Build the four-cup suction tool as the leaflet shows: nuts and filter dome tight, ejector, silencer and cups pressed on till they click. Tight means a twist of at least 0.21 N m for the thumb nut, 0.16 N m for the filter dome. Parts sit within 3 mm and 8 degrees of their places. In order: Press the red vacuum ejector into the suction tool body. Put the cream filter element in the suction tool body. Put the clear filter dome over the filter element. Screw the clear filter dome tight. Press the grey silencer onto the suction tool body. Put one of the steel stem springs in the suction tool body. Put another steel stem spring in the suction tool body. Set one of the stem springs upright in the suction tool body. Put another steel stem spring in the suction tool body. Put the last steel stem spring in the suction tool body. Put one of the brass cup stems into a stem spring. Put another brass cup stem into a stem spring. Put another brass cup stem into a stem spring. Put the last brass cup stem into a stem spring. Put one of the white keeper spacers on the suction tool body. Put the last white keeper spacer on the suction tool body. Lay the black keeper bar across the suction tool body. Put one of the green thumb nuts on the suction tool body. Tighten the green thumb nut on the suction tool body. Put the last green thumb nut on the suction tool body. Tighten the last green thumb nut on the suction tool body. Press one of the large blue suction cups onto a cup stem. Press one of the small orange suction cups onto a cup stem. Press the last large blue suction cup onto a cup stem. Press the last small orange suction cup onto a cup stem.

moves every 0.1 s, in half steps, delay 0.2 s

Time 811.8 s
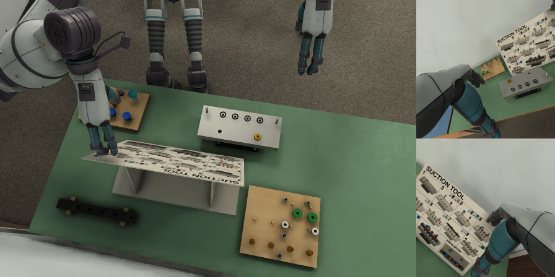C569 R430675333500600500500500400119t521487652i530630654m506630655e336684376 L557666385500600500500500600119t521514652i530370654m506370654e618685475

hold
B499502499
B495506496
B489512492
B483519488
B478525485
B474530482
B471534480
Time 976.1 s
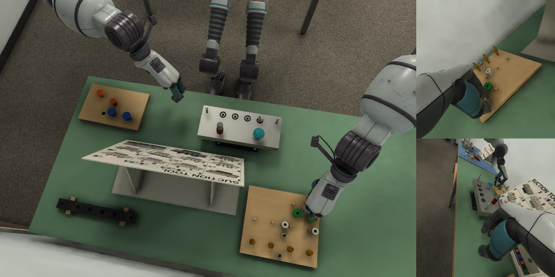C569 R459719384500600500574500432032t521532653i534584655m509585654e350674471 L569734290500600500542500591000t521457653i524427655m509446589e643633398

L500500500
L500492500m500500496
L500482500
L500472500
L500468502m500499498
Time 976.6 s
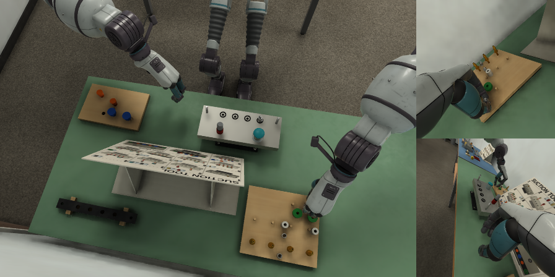C569 R459719384500600500574500432032t521532653i534584655m509585654e350674471 L569733290500600500542500591000t521457653i524428655m509446584e643633398

L503450506
L503432507
L501414508
L498410513
L491414526502504500500
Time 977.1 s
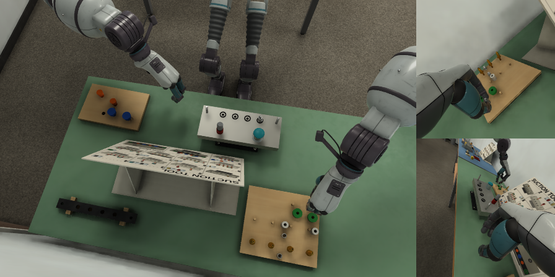C569 R459719384500600500574500432032t521532653i534584655m509585654e350674471 L570721291500600499542501591000t521457653i524428655m509445581e646628403

L480426544502508500500
L465450562502514500500
L451474572500518500500
L445494577500520500500
L444500580502518500500
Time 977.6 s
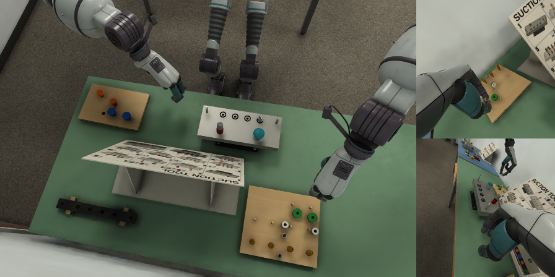C569 R459719384500600500574500432032t521532653i534584655m509585654e350674471 L565703301500600500548500588000t521457653i524428655m509445581e650623410

L442500582502518500500
L441500584502520500500
L443498584502520502500
L446498581502520502500
L448498579502518500500
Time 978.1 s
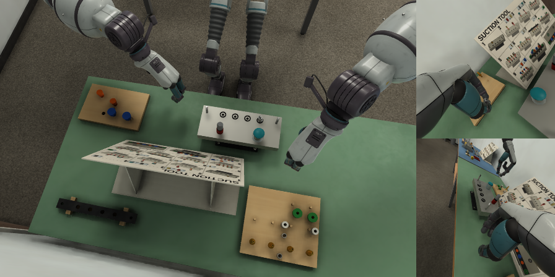C569 R459719384500600500574500432032t521532653i534584655m509585654e350674471 L551703321500600499562500579000t521457653i524428655m509445581e652621414

L445498577502518500500
L444500580502520500500
L444500580500520502500
L444500580500520502500
L447498575502518502500
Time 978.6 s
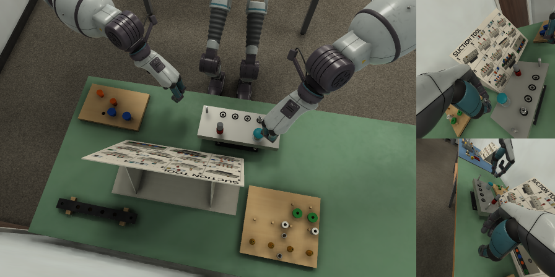C569 R459719384500600500574500432032t521532653i534584655m509585654e350674471 L537702342501600500574500567000t521457653i524428655m509445581e651618416

L455508563502516500500
L465518549502512500500
L477532531502508502500
L489538516
L497544507
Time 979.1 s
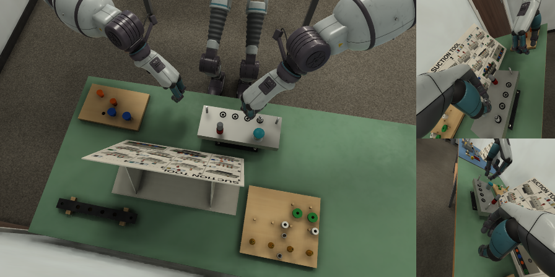C569 R459719384500600500574500432032t521532653i534584655m509585654e350674471 L526704358501600500582499557000t521457653i524428655m509445581e648615414

L500544502
L500542500
L500536500e497516486
L500528500
L502520500
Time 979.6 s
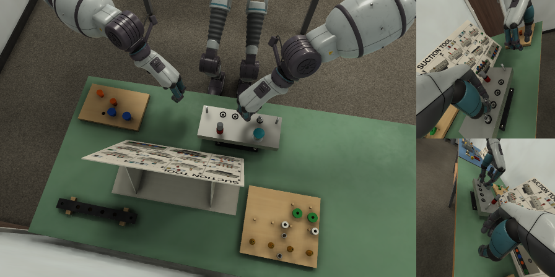C569 R459719384500600500574500432032t521532653i534584655m509585654e350674471 L525715359500600500583500556000t521457653i524428655m509445581e646618410

L500516500
L500514502
L500510500
hold
L500500500
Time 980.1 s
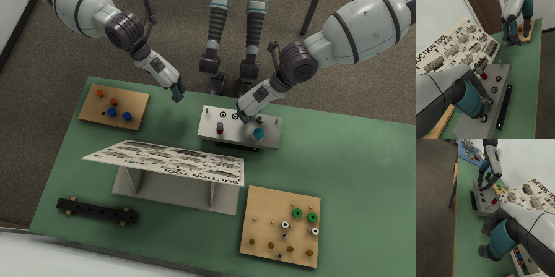C569 R459719384500600500574500432032t521532653i534584655m509585654e350675471 L525720359500600501583500556000t521457653i524428655m509445581e646620409

hold
hold
hold
L498500498
L495500497
hold
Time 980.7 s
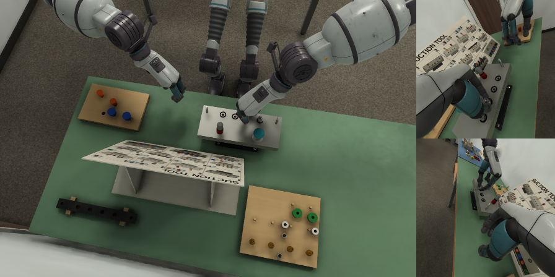C569 R459719384500600500574500432032t521532653i534584655m509585654e350675471 L525720359500600500583500556000t521457653i524428655m509445581e646620408

hold
hold
L500502500
L500504500
L500506500
hold
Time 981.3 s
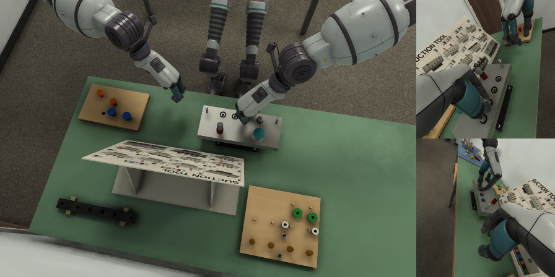C569 R459719384500600500574500432032t521532653i534584655m509585654e350675471 L524720359500600500583500556000t521457653i524428655m509445581e645619408

hold
hold
L500502500
hold
hold
hold
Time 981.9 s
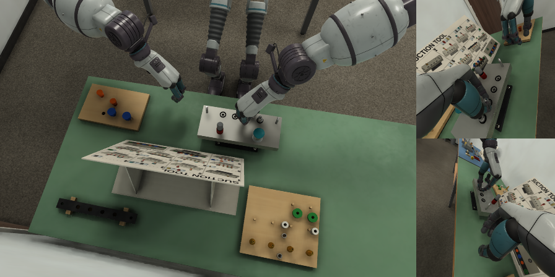C569 R459719384500600500574500432032t521532653i534584655m509585654e350675471 L524721359500600500583500556000t521457653i524428655m509445581e645620408

Lt501496499i501505499
Lt500499500i500502500
Lt500501500i500499500
hold
Lt500501500i500499500
Li500499500
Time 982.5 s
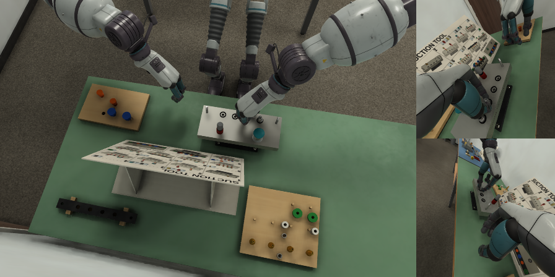C569 R459719384500600500574500432032t521532653i534584655m509585654e350675471 L524721359500600500583500556002t521458653i524427655m509445581e645620408

Lt500503500i499497500
Lt500507500i499492500m500500503
Lt500506500m500501506
Lm500500505
Lt500501500
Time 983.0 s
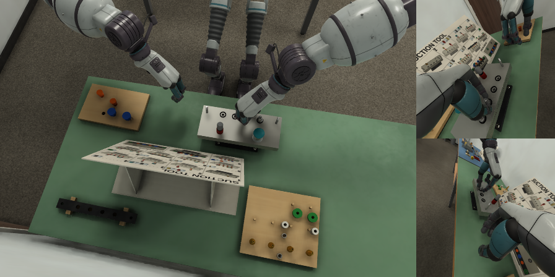C569 R459719384500600500574500432032t521532653i534584655m509585654e350675471 L524721359500600500583500556011t521464653i523420655m509445584e645620408

Lm500500503
Lm500500503
Li500500499
Lm500500503
hold
Lm500500503
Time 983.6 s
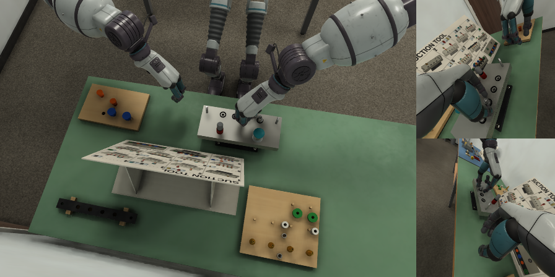C569 R459719384500600500574500432032t521532653i534584655m509585654e350675471 L524721359500600500583500556012t521465653i523419654m509446590e645620408

Li500500501
L500494500
L500486500
L500476500i500501500
L500472502
L502472502m500500501
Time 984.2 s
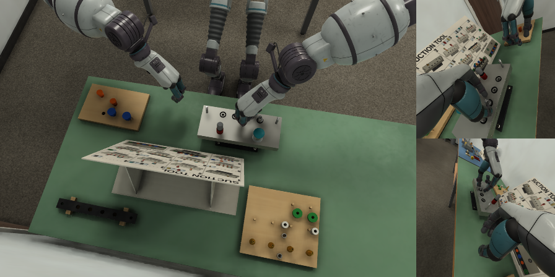C569 R459719384500600500574500432032t521532653i534584655m509585654e350675471 L524718359500600500583500556013t521465653i523419655m509446592e645619409

L506474501
L516480497
L526488495
L533498494
L535500493
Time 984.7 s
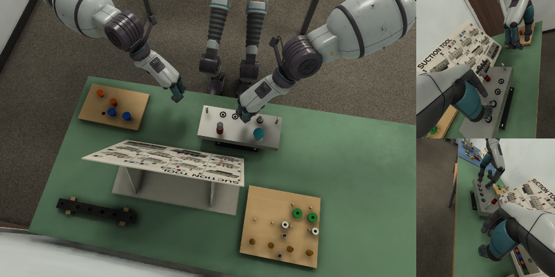C569 R459719384500600500574500432032t521532653i534584655m509585654e350675471 L527713358500600500583500556012t521465653i523419655m509446593e649619412

L532504496
L524510498
L516516499
L508520499
L502520498
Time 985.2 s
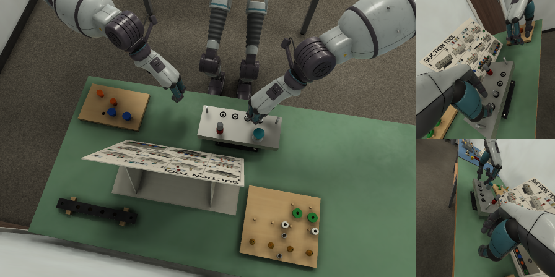C569 R459719384500600500574500432032t521532653i534584655m509585654e350675471 L534714357500600500583500556012t521465653i523419655m509446593e655623416

L500520500
L500520500
L500520500
L502516500
hold
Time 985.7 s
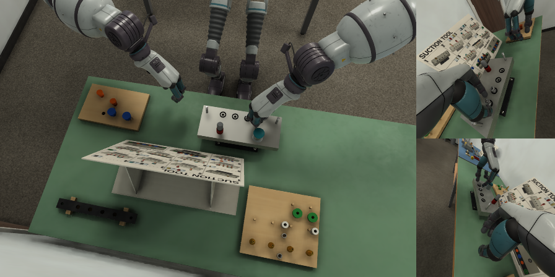C569 R459719384500600500574500432032t521532653i534584655m509585654e350675471 L534720357500600500583500556012t521465653i523419655m509446593e654624414

L500502500
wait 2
Lt500498500i500503500
Lt500495500i500506500
hold
Lt500495500i501506500
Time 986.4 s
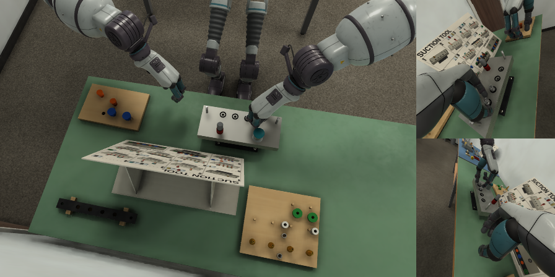C569 R459719384500600500574500432032t521532653i534584655m509585654e350675471 L534721357500600500583500556011t521464653i523420655m509446593e654624414

Lt500496500i501506500
Lt500496500i501506500
Lt500496500
Lt500498499i500504498m500500499
Lt501495498i501507497m500500496
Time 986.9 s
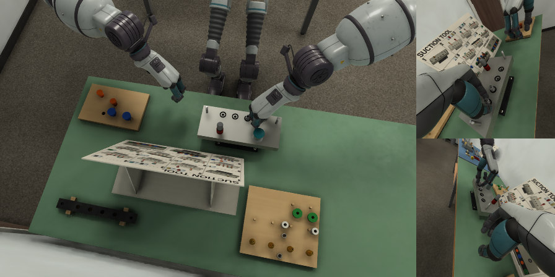C569 R459719384500600500574500432032t521532653i534584655m509585654e350675471 L534721357500600500583500556001t521458653i524428656m509446593e654624414

hold
Lt501493498i501507498m500500496
Lm500500496
Lm500500496
Lm500500496
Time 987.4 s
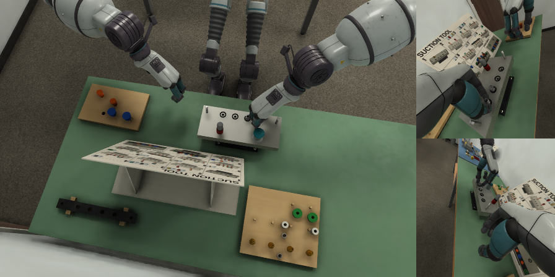C569 R459719384500600500574500432032t521532653i534584655m509585654e350675471 L534721357500600500583500556001t521458653i524429655m509445589e654624414

hold
Lm500500496
hold
L502496500
L502496498505500503500
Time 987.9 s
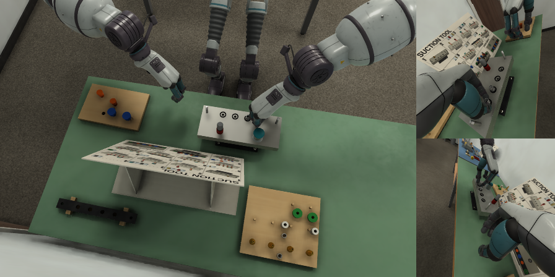C569 R459719384500600500574500432032t521532653i534584655m509585654e350675471 L534721357500600500583500556001t521458653i524429655m509445583e654624414

L502496498509500506500
L501500496514500510500
L503500495514500510500
L503502495516500511500
L501502496516500511500
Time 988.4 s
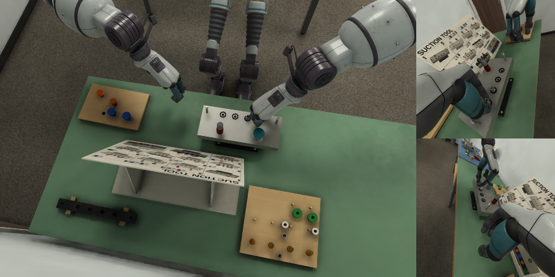C569 R459719384500600500574500432032t521532653i534584655m509585654e350675471 L534720357495600507583500556001t521458653i524429655m509445582e656628414

L501502496516500511500
L501500496514500510500
L503502495512500508500
hold
hold
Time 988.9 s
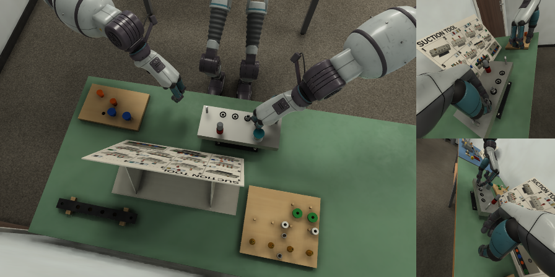C569 R459719384500600500574500432032t521532653i534584655m509585654e350675471 L535720356487597520583500556001t521458653i524429655m509445582e659636413

hold
hold
L500502498
hold
hold
L500504498
L500506498
L502508498
L502510500
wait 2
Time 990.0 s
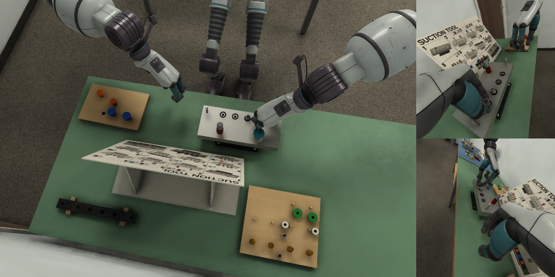C569 R459719384500600500574500432032t521532653i534584655m509585654e350675471 L535720356485597520583501556000t521458653i524429655m509446581e659636413

L502506498
L502502498
L501502496509502502500
L503502493513504506500
L503504493516504509500
L502506491516506509500
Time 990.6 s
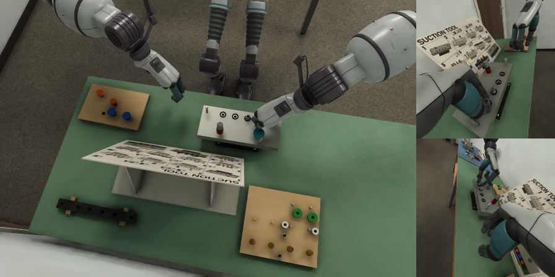C569 R459719384500600500574500432032t521532653i534584655m509585654e350675471 L535720356484596524584500555000t521458653i524429655m509446581e660638413

L502508489518506509500
L504510489518506509500
hold
hold
hold
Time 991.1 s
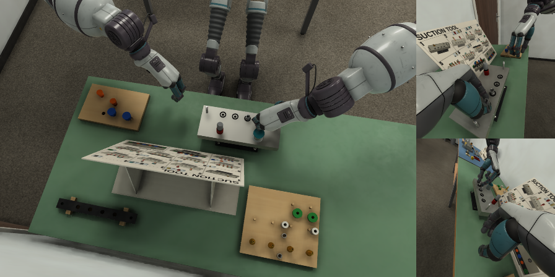C569 R459719384500600500574500432032t521532653i534584655m509585654e350675471 L535719356478592534586502550000t521458653i524429655m508446580e660645411

L502512491
L504512489
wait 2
L504510487508498499500
hold
L506512487
L506512487
hold
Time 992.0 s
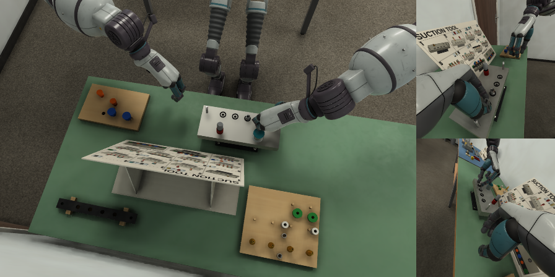C569 R459719385500600500574500432032t521532653i534584655m509585654e350675471 L535719356479592534587502550000t521458653i524429655m508446580e660645411

hold
L504514487
L506516487
L506518487
L506522487
L506524487
L506524487
hold
L506524487
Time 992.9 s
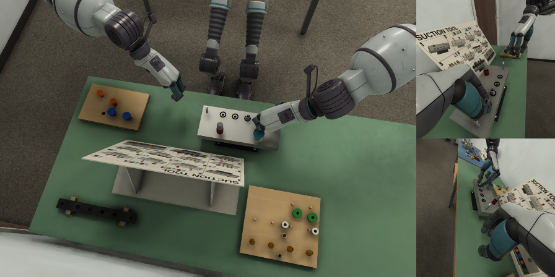C569 R459719385500600500574500432032t521532653i534584655m509585654e350675471 L535719356479592533587503549000t521458653i524429655m508447579e660645411

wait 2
L504518489
L502514491
L501506494
L501502496508498499500
L500500498501498494500
L498500500492498491500
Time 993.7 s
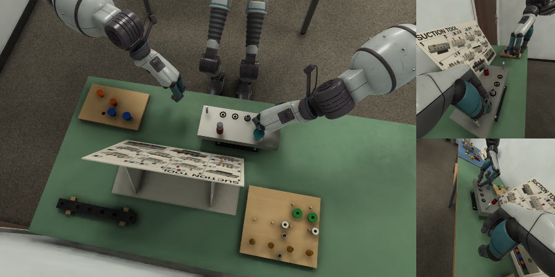C569 R459719384500600500574500432032t521532653i534584655m509585654e350675471 L535719356479592534587502550000t521458653i524429655m508446580e660645411

L497500505486498488500
L495502507481498487500t501495499m500499500
L496500509479500486500t501496499i501505499m500499501
L495500507477500486500m500500502
L495500507477500486500t501495499i501506499
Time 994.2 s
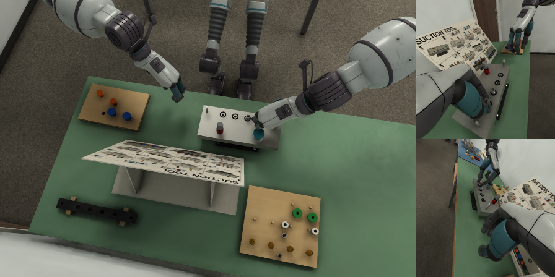C569 R459719384500600500574500432032t521532653i534584655m509585654e350675471 L535719356486596523586500551001t521458653i524429655m509445581e659638412

L495502507479500488500i501506498
L497500505486500492500t501494499i501507498
R500500500 L500500502m500500499
hold
hold
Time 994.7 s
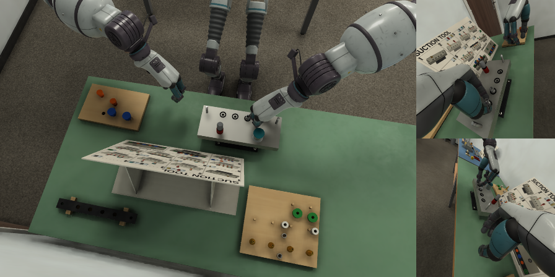C569 R459719384500600500574500432032t521532653i534584655m509585654e350675471 L534720357495600508586501551001t521459653i525429655m509445583e656630414

hold
L500502498m500499499
L500504498500500498500
L500506498
L498504500
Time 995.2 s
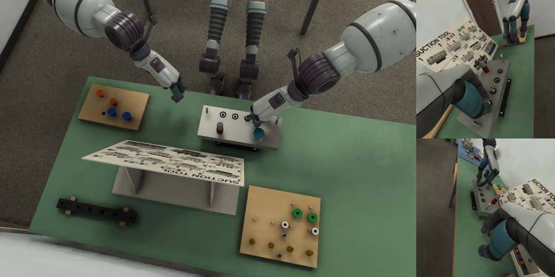C569 R459719384500600500574500432032t521532653i534584655m509585654e350674471 L534720357495600507586500551001t521458653i524429655m509445581e656630413

hold
L500502500
hold
hold
hold
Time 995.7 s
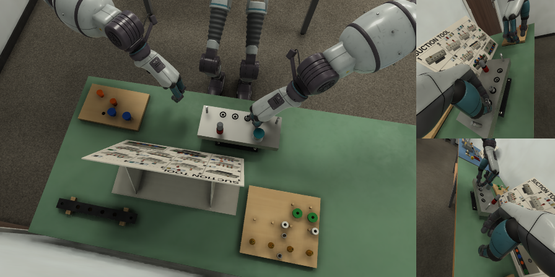C569 R459719384500600500574500432032t521532653i534584655m509585654e350674471 L534721357496600507586500551001t522459653i524429655m509444581e656629413

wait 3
L500502500t500497499i500503499
Lt500501500i500501500
Li500499500
hold
Lt500501500i500498500
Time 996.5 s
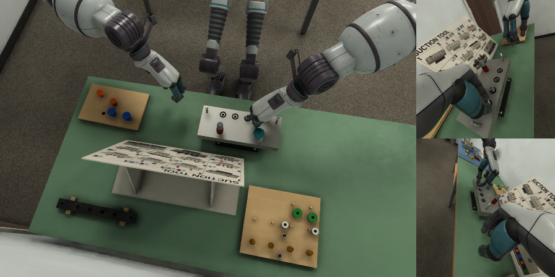C569 R459719384500600500574500432032t521532653i534584655m509585654e350675471 L534721357496600507586500551003t521460654i524429655m509444581e656629413

hold
Lt500505500i499494500m500500501
Lt500507500i499491500m500502504
Lt500505500m500501504
Lt500501500i499496500
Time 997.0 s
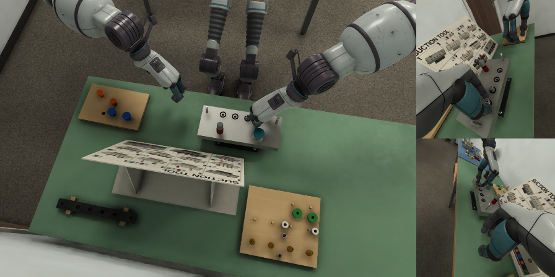C569 R459719384500600500574500432032t521532653i534584655m509585654e350675471 L534721357496600507586500551008t521463654i524425655m509444582e656629413

Lm500502505
Lm500502505
Lm500501505
hold
Lm500499502
